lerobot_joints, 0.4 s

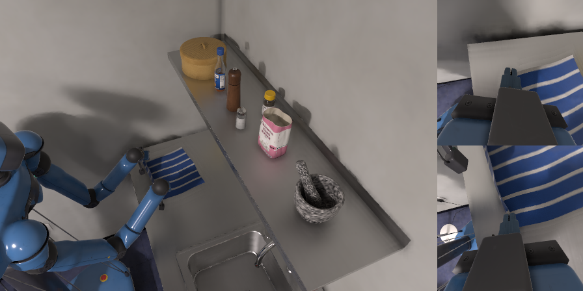R joints -26 32 91 30 -102 -48, 543 138 64, 3 57 -82, 100 -6 0, 2. L joints 7 15 116 -38 -106 45, 518 400 63, 22 63 -75, 94 -33 0, 2. Torso joints 638. Camera 447 -878 1401, 26 64 -72, 92 -38 0
{"right_j1.pos": -26.4, "right_j2.pos": 31.9, "right_j3.pos": 91.4, "right_j4.pos": 30.5, "right_j5.pos": -102.4, "right_j6.pos": -47.5, "right_grip.pos": 2, "left_j1.pos": 6.6, "left_j2.pos": 14.6, "left_j3.pos": 116.3, "left_j4.pos": -38.3, "left_j5.pos": -105.6, "left_j6.pos": 44.9, "left_grip.pos": 2, "t1.pos": 638.2}

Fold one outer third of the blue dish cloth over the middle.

{"right_j1.pos": -24.2, "right_j2.pos": 40.6, "right_j3.pos": 76.5, "right_j4.pos": 30.7, "right_j5.pos": -97.9, "right_j6.pos": -52.5, "right_grip.pos": 5, "left_j1.pos": 6.4, "left_j2.pos": 22.7, "left_j3.pos": 104.7, "left_j4.pos": -37.7, "left_j5.pos": -102.7, "left_j6.pos": 46.9, "left_grip.pos": 3, "t1.pos": 638.2}
